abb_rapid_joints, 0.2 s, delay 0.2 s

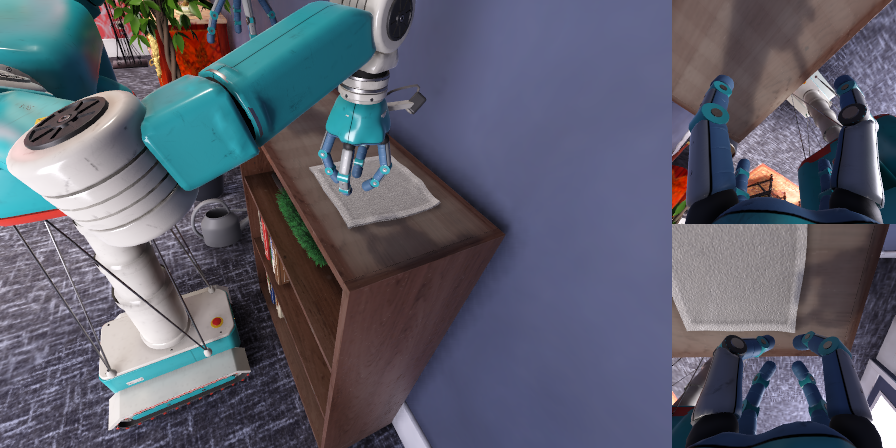R joints 74 83 -51 86 -82 107 -22, 457 -471 1136, 1 0 -100, -72 -70 0, 32, tips 0 -23 123, 22 0 123, 0 22 123, -22 0 123. L joints 124 25 -81 68 -56 97 -19, 418 -26 1225, 0 0 -100, 0 -100 0, 126, tips 0 73 123, 73 0 123, 0 -73 123, -73 0 123. Torso joints 471. Camera 248 -810 1411, 36 64 -68, 90 -43 7
T_ROB_R: MoveAbsJ [74.1,83.2,-50.7,86.4,-81.9,107.0,-21.8], vmax, fine, tool0;
T_ROB_R: g_MoveTo 31.5;
T_ROB_R: Set_thumb [0.0,-22.7,123.0];
T_ROB_R: Set_index [22.2,0.0,123.3];
T_ROB_R: Set_middle [0.0,22.2,123.3];
T_ROB_R: Set_ring [-22.2,0.0,123.3];
T_ROB_L: MoveAbsJ [123.9,25.2,-80.9,68.5,-56.4,96.8,-19.2], vmax, fine, tool0;
T_ROB_L: g_MoveTo 126.1;
T_ROB_L: Set_thumb [0.0,72.7,123.1];
T_ROB_L: Set_index [72.8,0.0,123.1];
T_ROB_L: Set_middle [0.0,-72.8,123.1];
T_ROB_L: Set_ring [-72.8,0.0,123.1];
Set_torso [471.0];

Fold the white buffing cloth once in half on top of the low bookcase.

T_ROB_R: MoveAbsJ [70.4,83.4,-51.2,87.7,-82.8,103.0,-22.1], vmax, fine, tool0;
T_ROB_R: Set_thumb [0.0,-23.6,123.7];
T_ROB_R: Set_index [22.2,0.0,123.5];
T_ROB_R: Set_middle [0.0,22.3,123.5];
T_ROB_R: Set_ring [-22.2,0.0,123.5];
T_ROB_L: MoveAbsJ [123.9,25.2,-80.9,68.5,-56.3,96.8,-19.2], vmax, fine, tool0;
